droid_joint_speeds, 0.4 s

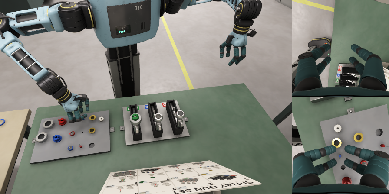R joints 91 107 -122 132 -97 50 -131, 307 -317 46, 17 33 -93, 89 -46 0, 16, tips 19 -16 109, 19 16 109, -19 16 109, -19 -16 109. L joints 62 95 -55 121 -86 90 21, 381 400 216, 9 -1 -100, 99 -9 9, 49, tips 19 33 131, 19 -33 131, -19 -33 131, -19 33 131. Torso joints 770. Base. Camera 830 -237 715, -59 26 -77, 40 92 1

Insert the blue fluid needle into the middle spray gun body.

[-0.07, -0.12, -0.11, -0.09, -0.09, -0.19, 0.04, 0.86, 0.000, 0.000, 0.000, 0.000, 0.000, 0.000, 0.000, 0.000, 0.000, 0.000, 0.000, 0.000, 0.00, 0.00, 0.00, 0.00, 0.00, 0.00, 0.00, 0.56, 0.000, 0.000, 0.000, 0.000, 0.000, 0.000, 0.000, 0.000, 0.000, 0.000, 0.000, 0.000, 0.000, 0.000, 0.000, 0.000]
